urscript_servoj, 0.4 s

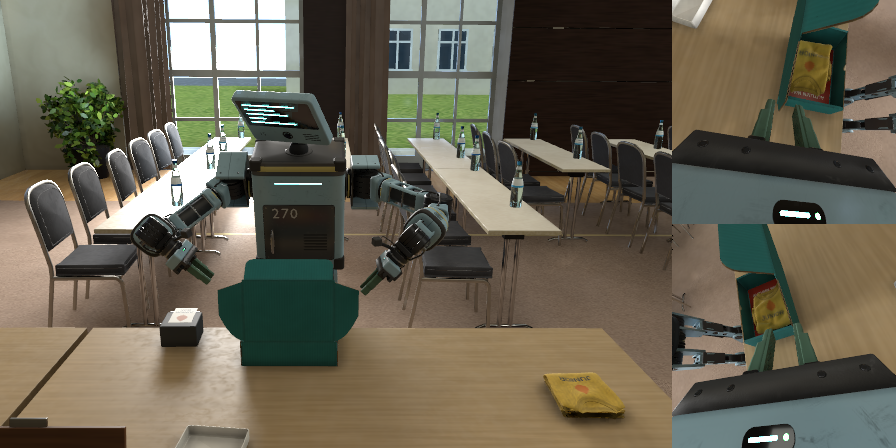R joints 67 41 -31 77 100 -95 -56, 538 -253 289, 0 75 -67, 99 -9 -10, 27. L joints 95 47 -85 76 124 -69 -71, 555 217 259, 1 -67 -74, -100 1 -3, 26. Torso joints 497. Base. Camera 2158 99 941, -96 2 -29, 2 100 1
servoj([1.1675, 0.7091, -0.5460, 1.3361, 1.7474, -1.6500, -0.9821]) # right
rq_move(193) # right
servoj([1.6532, 0.8246, -1.4897, 1.3186, 2.1680, -1.2033, -1.2450]) # left
rq_move(195) # left
set_torso([0.497])
set_base([0.000, 0.000, 0.0000])

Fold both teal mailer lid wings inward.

servoj([1.2412, 0.7008, -0.6347, 1.3436, 1.6395, -1.6509, -1.0869]) # right
servoj([1.6817, 0.8198, -1.5056, 1.3427, 2.1274, -1.2043, -1.2031]) # left
